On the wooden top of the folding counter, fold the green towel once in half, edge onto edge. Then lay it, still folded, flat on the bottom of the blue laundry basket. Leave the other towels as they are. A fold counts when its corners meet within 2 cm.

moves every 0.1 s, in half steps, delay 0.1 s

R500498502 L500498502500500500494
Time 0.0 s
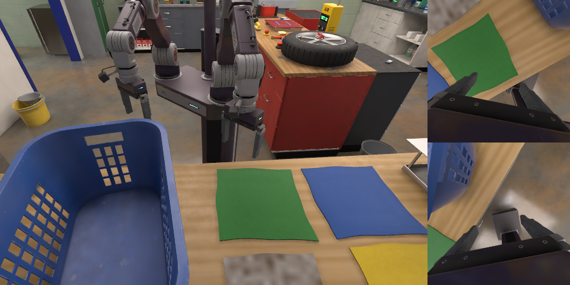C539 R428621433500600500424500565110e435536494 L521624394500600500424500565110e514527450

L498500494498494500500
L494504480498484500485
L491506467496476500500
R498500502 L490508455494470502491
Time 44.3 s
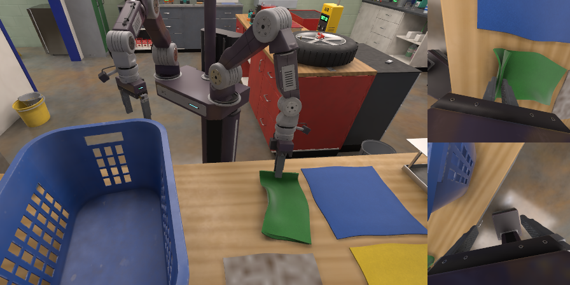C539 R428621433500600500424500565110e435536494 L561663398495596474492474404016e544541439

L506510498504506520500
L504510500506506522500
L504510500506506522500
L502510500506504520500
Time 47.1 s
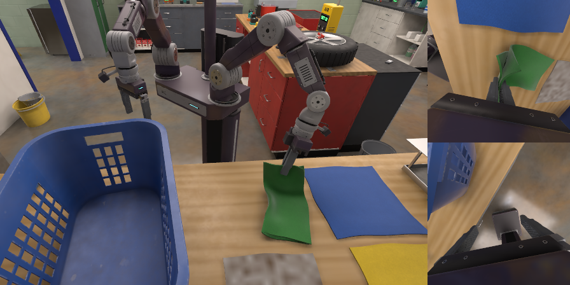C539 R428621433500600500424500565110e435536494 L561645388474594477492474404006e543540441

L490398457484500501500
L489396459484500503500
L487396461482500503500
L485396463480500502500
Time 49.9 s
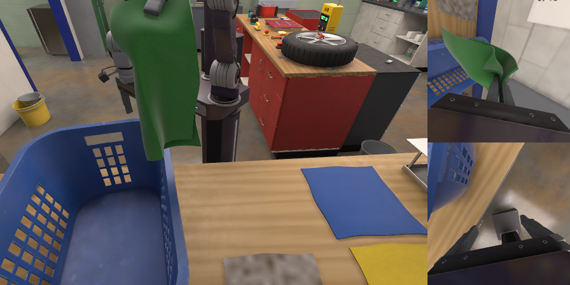C539 R428621433500600500424500565110e435536494 L466522353480547414505413452006e502524459

L385516466488500501500
L396536457
L423562446494500501500
L453584440496500502500
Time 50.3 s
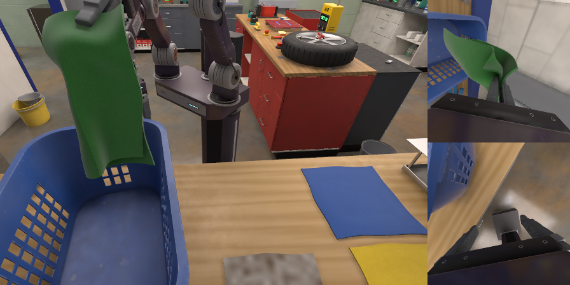C539 R428621433500600500424500565110e435536494 L443527345481542411505410457006e490531448

L477598440500500502500
L493604440502498502500
L501602440
L505596441502500500500
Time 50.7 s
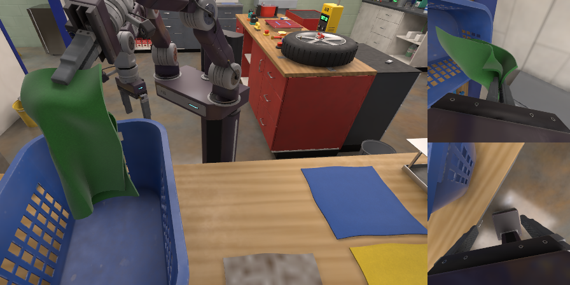C539 R428621433500600500424500565110e435536494 L438545333481542411507410456006e487534443

L507586443
L512578447
L516572447
L518570446498498500500
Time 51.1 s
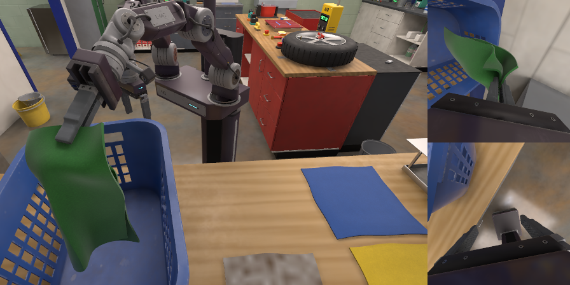C539 R428621433500600500424500565110e435535494 L438566319481543412507411455006e485542433

L520570446
L518572446
L519570444
L518566446
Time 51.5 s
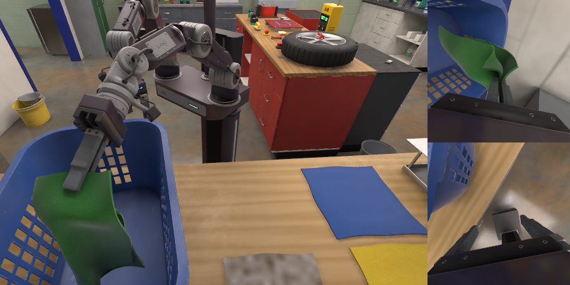C539 R428621433500600500424500565110e435535494 L441579309482543411507411455006e484549426

L516554456496500500500
L514538471
L511518487498498500500
L504504498
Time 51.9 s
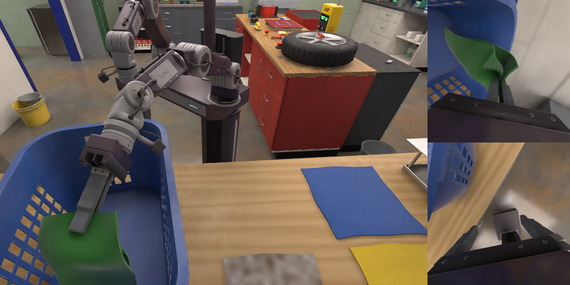C539 R428621433500600500424500565110e435535494 L443591299482542411508410456006e484560418

hold
hold
hold
hold
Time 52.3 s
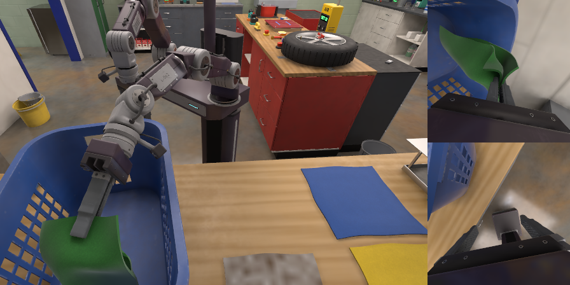C539 R428621433500600500424500565110e435535494 L444592298482542411508410456006e483562417

hold
L502496504
hold
L502496506
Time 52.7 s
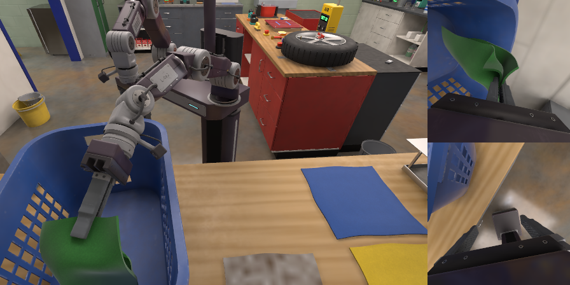C539 R428621433500600500424500565110e435535494 L444592298482542411508410456006e484562417

hold
L500496504
hold
hold
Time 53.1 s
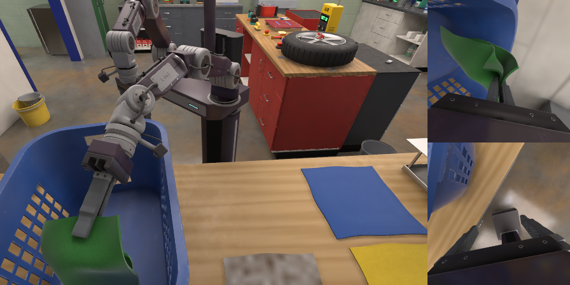C539 R428621433500600500424500565110e435535494 L444592299482542411508410456006e484561417

hold
hold
hold
hold
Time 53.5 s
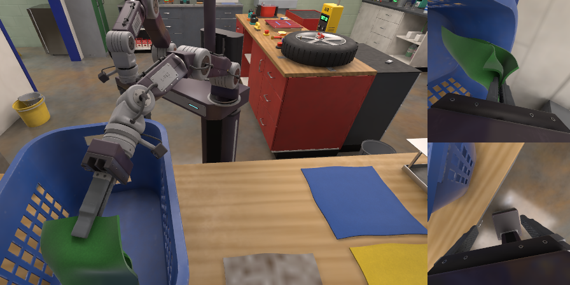C539 R428621433500600500424500565110e435535494 L444592299482542411508410456006e484561417

hold
hold
hold
hold
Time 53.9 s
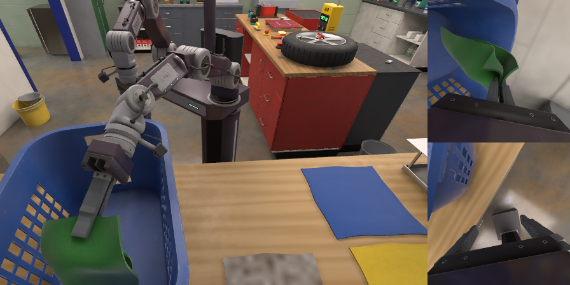C539 R428621433500600500424500565110e435535494 L444592299482542411508410456006e484561417

hold
hold
hold
hold
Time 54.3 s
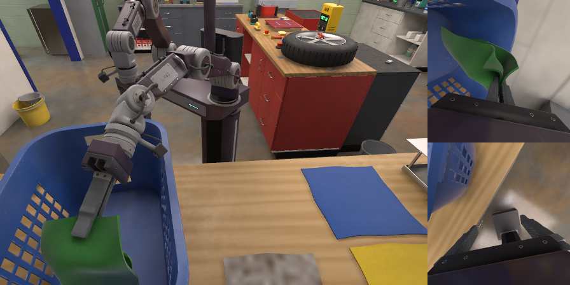C539 R428621433500600500424500565110e435535494 L444592299482542411508410456006e484561417

L502500504
L513516511502496500500
L524532522508490501500
L530546544516484505500
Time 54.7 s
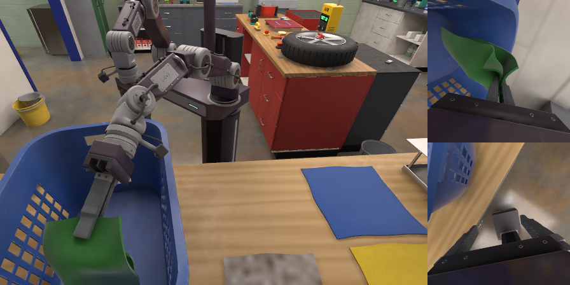C539 R428621433500600500424500565110e435535494 L445594299483542411508411456006e484560418

L530552568525480506500
L517538587529478512500
L502522600531480515500
L493514605534480517500
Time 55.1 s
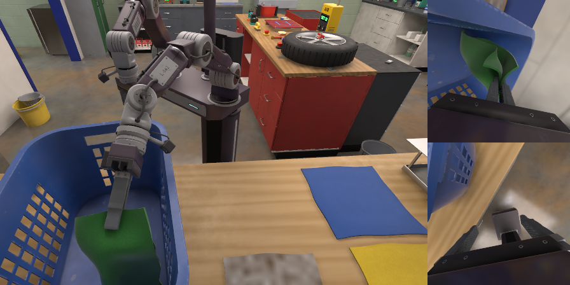C539 R428621433500600501424500565110e435535494 L451604313492557418521421443006e485549426

L489514605536480519500
L484524600534484521500
L480536594534488523500
L473546587532490525500
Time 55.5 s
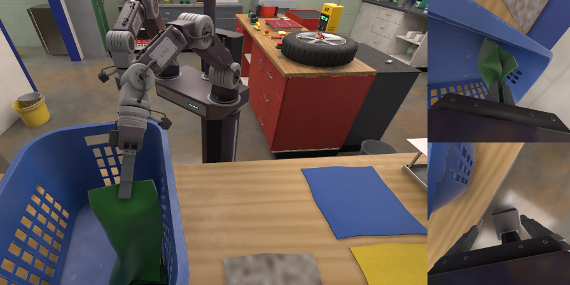C539 R428621433500600500424500565110e435536494 L448608334492573433539440430006e486541434

L465556581531492530500
L450566568529496532500
L437572558525498534500
L422578547521500538500
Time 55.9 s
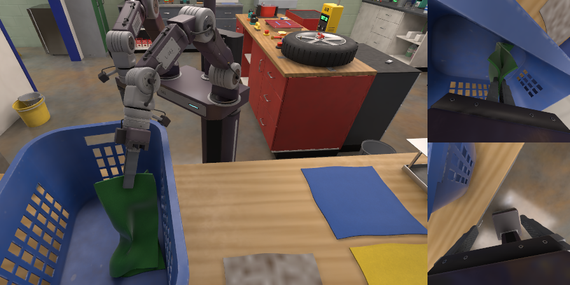C539 R428621433500600500424500565110e435536494 L440621349479583448553465423006e485541434

L415582539519502539500
L425584536524502528500
L439582537532502517500
L459568534531504509500
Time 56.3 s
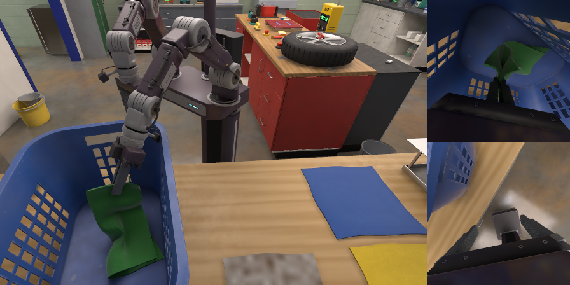C539 R428621433500600500424500565110e435536494 L425639357461584462558490419006e480550428

L480554528526506502500
L494544523522506496500
L502538520517508493500
L506536520513510491500
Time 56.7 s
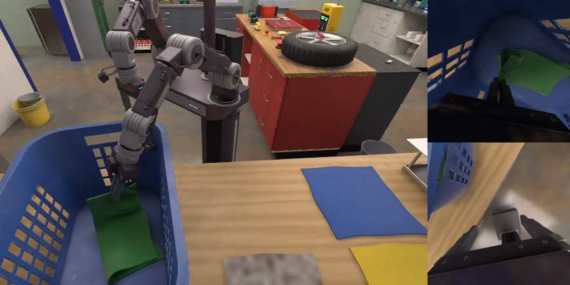C539 R428621433500600500424500565110e435535494 L421651362461590480555505417006e477558423

L508534519513510489500
L507534517513508489500
L507530515513508491500
L505518510
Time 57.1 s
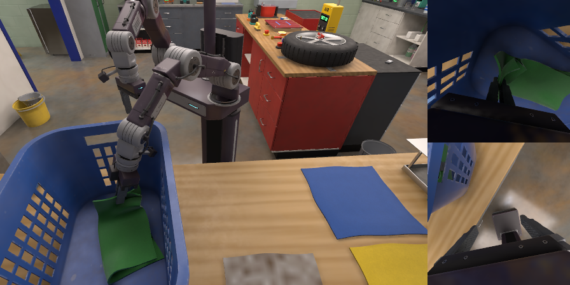C539 R428621433500600500424500565110e435535494 L422659366467594491550509414006e475566420

L502504504502502498500
hold
L500498504
hold
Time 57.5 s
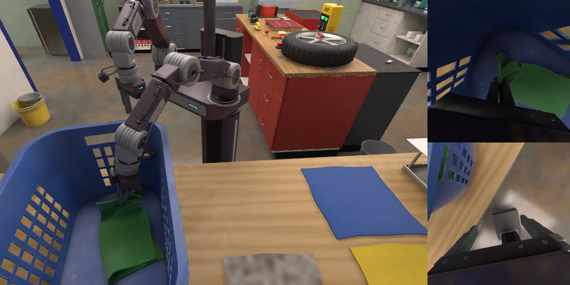C539 R428621433500600500424500565110e435535494 L423660366469595493549510413006e475567419

hold
hold
L500482502494504499500
L500464500488506495500
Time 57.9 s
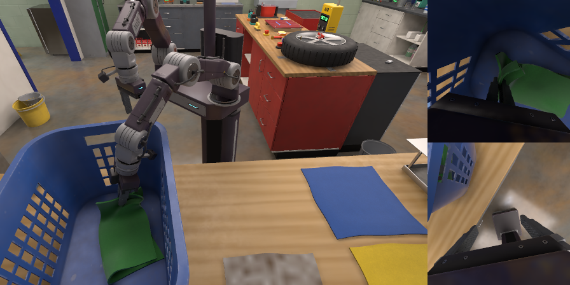C539 R428621433500600500424500565110e435536494 L423660366469595493549509413006e475567419

L500450502481508494500
L500444502479508494500
L502448502481508494500
L502458500483508493500
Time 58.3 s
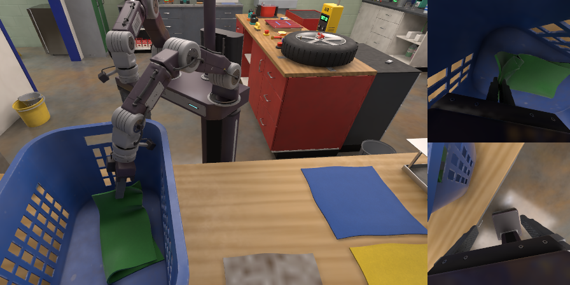C539 R428621433500600500424500565110e435536494 L423649366472594481543494410006e475556426

L500474500
hold
hold
hold
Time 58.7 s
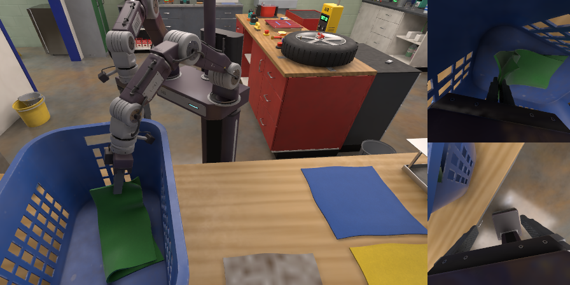C539 R428621433500600500424500565110e435536494 L423646365474594478541490409006e475554427

hold
hold
L505484494492502497500
L511466483486504495500
L516444471477506492500
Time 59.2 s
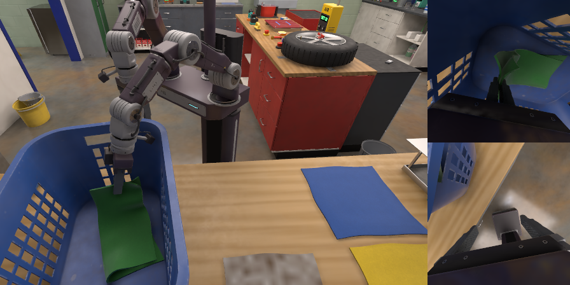C539 R428621433500600500424500565110e435536494 L424644364475593475540486410006e476552428

L521428460469508489500
L522418454465508487500
L522414450463508487500
L524416446465508489500
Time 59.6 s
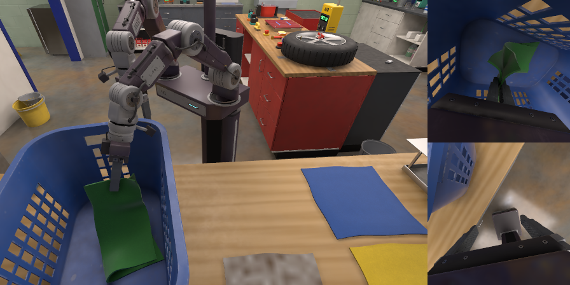C539 R428621433500600500424500565110e435536494 L428629355479587456533464413006e479545433

L525420442465508489500
L527426434467508489500
L524430428469508491500
L524436426473508490500
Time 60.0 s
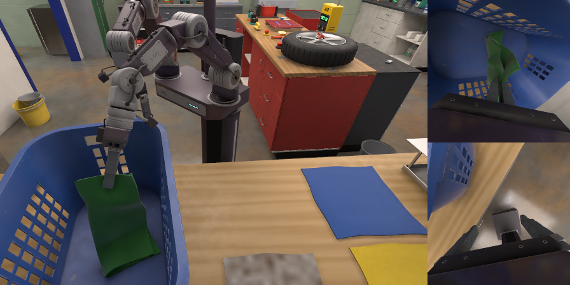C539 R428621433500600500424500565110e435536494 L433613341482576438525442422006e481543434

L526440422473508492500
L525444420471508492500
L525448420471508492500
L523456420471506492500
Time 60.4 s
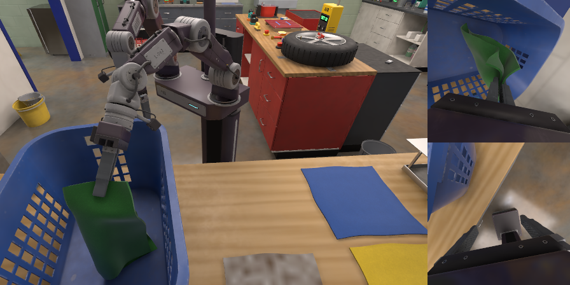C539 R428621433500600500424500565110e435536494 L437602326482566427517429431006e483546430

L521462420471504492500
L521468420471504492500
L520474424471504494500
L515480439476502496500
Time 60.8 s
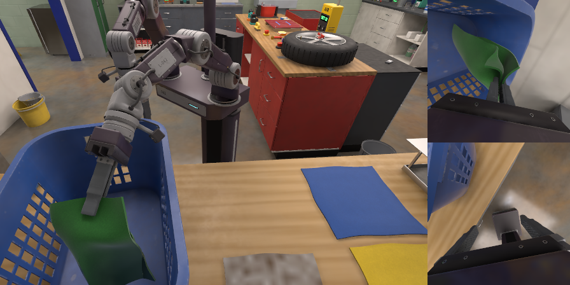C539 R428621433500600500424500565110e435535494 L442594307482550416510415447006e484556421

L510484455482500498500
L506488477490500499500
hold
hold
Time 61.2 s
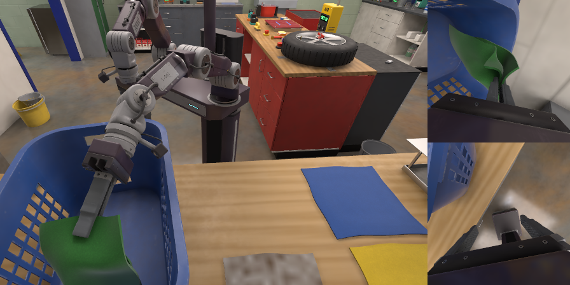C539 R428621433500600500424500565110e435535494 L444592299482542411508411456006e484561417

hold
L500498502498500498500
L500498502
L498496504498500500500
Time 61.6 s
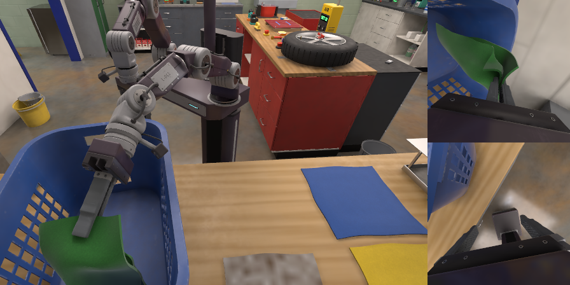C539 R428621433500600500424500565110e435535494 L444592299482542411508410456006e484561417

L498496504
hold
hold
hold
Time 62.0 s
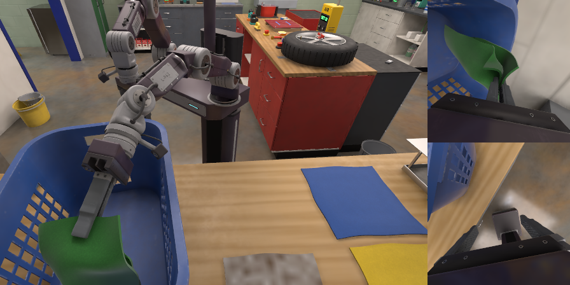C539 R428621433500600500424500565110e435535494 L444592299482541411508410457006e484561418

hold
hold
hold
hold
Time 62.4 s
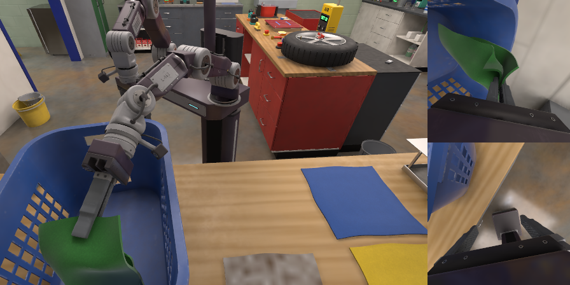C539 R428621433500600500424500565110e435535494 L444592299482541411508410457006e484561417

hold
hold
hold
hold
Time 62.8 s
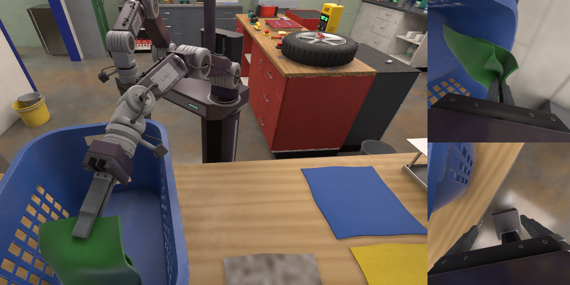C539 R428621433500600500424500565110e435535494 L444592299482541411508410457006e484561418

hold
hold
hold
hold
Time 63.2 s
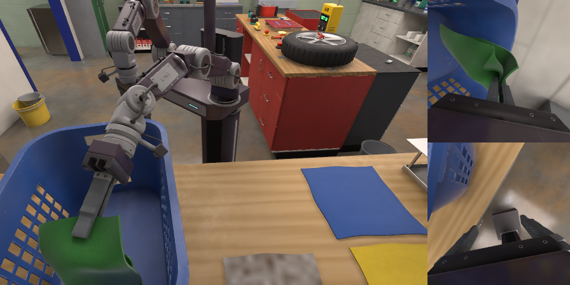C539 R428621433500600500424500565110e435535494 L444592299482541411508410457006e484561418

hold
hold
hold
hold
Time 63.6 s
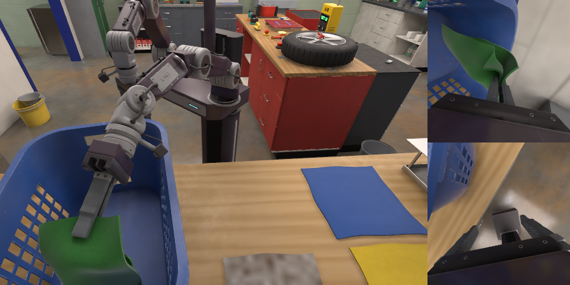C539 R428621433500600500424500565110e435535494 L444592299482541411508410457006e484561418

hold
hold
hold
hold
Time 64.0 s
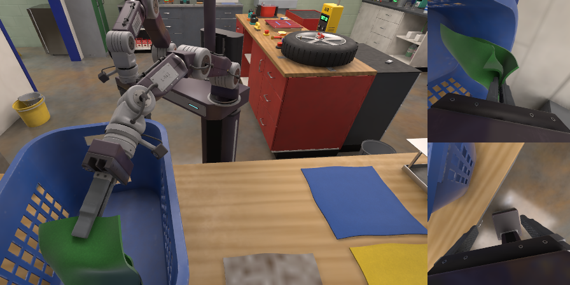C539 R428621433500600500424500565110e435535494 L444592299482541411508410457006e484561418

hold
hold
hold
hold
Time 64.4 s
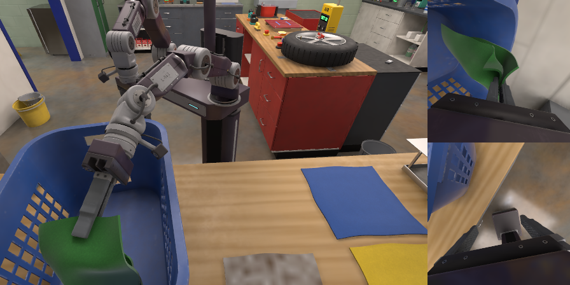C539 R428621433500600500424500565110e435535494 L444592299482541411508410457006e484561418

L494508504495504488500
L490522505492506475500
L487536513493508468500
L486538525497506470500
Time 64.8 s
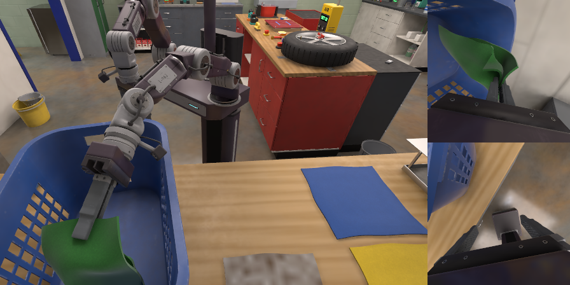C539 R428621433500600500424500565110e435535494 L443596299484540410496409460006e482562418

L492532547507502483500
L498522566516496501500
L502516576523494510500
L503516578527492514500
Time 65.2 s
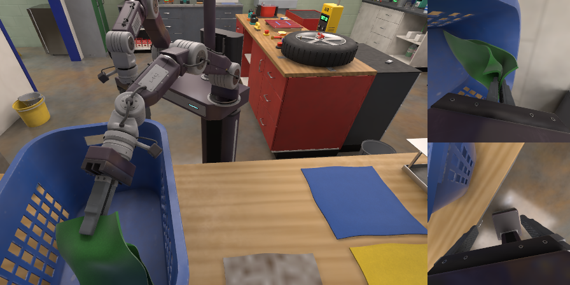C539 R428621433500600500424500565110e435535494 L442602309487547413489412454006e481554424

L502518574530490518500
L502520568530488522500
L501522558532488523500
L500522550532488525500
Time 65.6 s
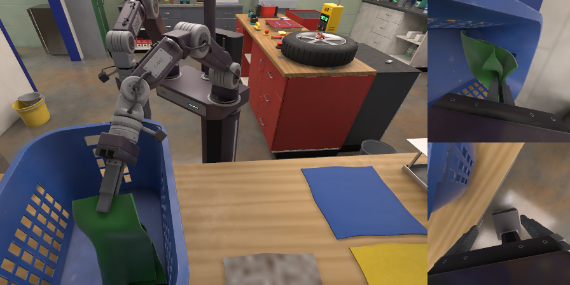C539 R428621433500600500424500565110e435536494 L442606321486560421502421439006e483548428

L500522542532486527500
L497524534530486528500
L493528531530488528500
L487534531530488528500
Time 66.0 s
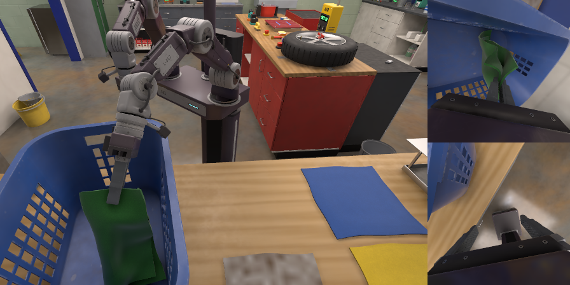C539 R428621433500600500424500565110e435536494 L442611329480573435522438424006e485546429

L479548536532488525500
L467564539532490523500
L456582544534490521500
L452596554536490517500
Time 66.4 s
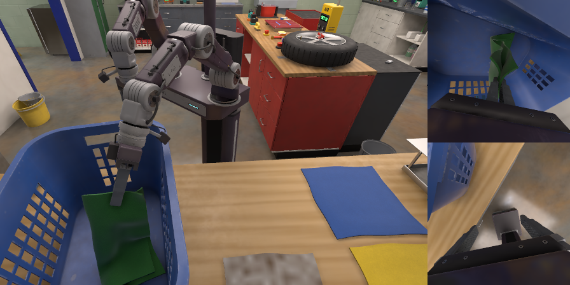C539 R428621433500600500424500565110e435536494 L436624337470583453539465415006e484551424

L458596568535492505500
L466590577534496495500
L478570570527498492500
L488546551519498492500
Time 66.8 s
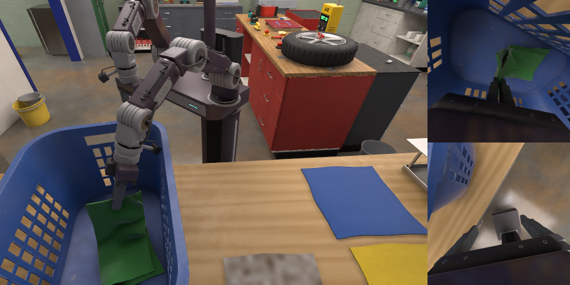C539 R428621433500600500424500565110e435535494 L428644351471592473544488411006e478560421

L496522528
L501506512504500498500
hold
L500496502502500500500
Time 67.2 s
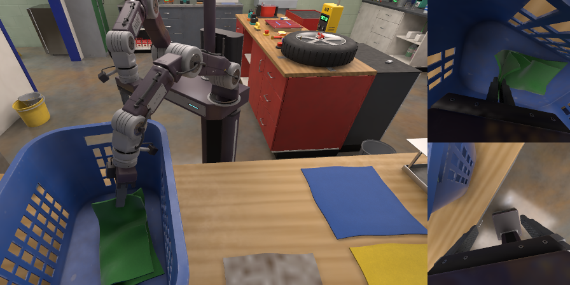C539 R428621433500600500424500565110e435535494 L427649356474594478545492411006e477561421

hold
hold
hold
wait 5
L489504507502502502500
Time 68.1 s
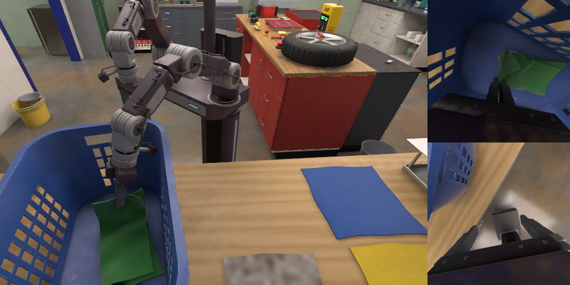C539 R428621433500600500424500565110e435536494 L427649356474594479545493411006e477562421

L475510512504504502500
L467514515506504499500
L465518517506504499500
L467522519506502501500
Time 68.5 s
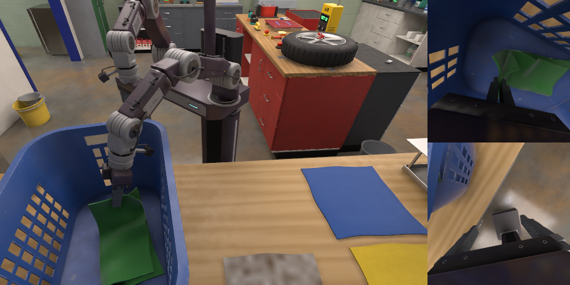C539 R428621433500600500424500565110e435536494 L422651358474595483542495410006e473568420

L472526520506502503500
L474528520504502504500
L478530520504500504500
L479526518506500503500
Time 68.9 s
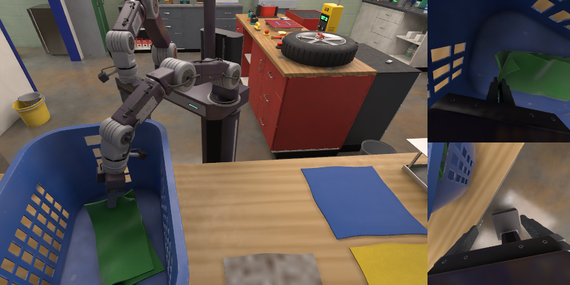C539 R428621433500600500424500565110e435535494 L416658361472595487541500409006e470573420

L483522515506500503500
L491514511
L497504506
hold
